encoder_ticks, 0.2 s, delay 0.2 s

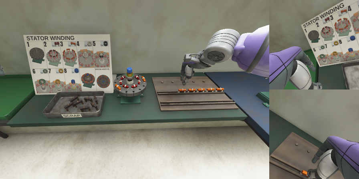R joints 145 57 -113 104 67 -60 60, 601 -260 87, 0 0 -100, 100 -10 0, 9, tips 15 30 124, 15 64 125, 6 44 74, -10 40 66. L joints 151 83 -93 111 73 -88 50, 495 418 204, 0 0 -100, -91 -42 0, 21, tips 15 -22 124, 15 -71 125, 6 -43 74, -10 -40 66. Torso joints 305. Base. Head -3 41. Camera 202 -4 384, 75 -3 -66, -4 -100 0
3694,2701,764,3232,2815,1361,2731,9,15,30,124,15,64,125,6,44,74,-10,40,66,3764,2988,994,3308,2875,1048,2621,21,15,-22,124,15,-71,125,6,-43,74,-10,-40,66,305,0,0,2048,2019,2515

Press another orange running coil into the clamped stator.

3674,2730,746,3225,2815,1426,2661,10,15,29,124,15,64,125,6,44,74,-10,40,66,3766,2987,996,3308,2875,1045,2621,20,15,-22,124,15,-71,125,6,-43,74,-10,-40,66,304,0,0,2048,2019,2515
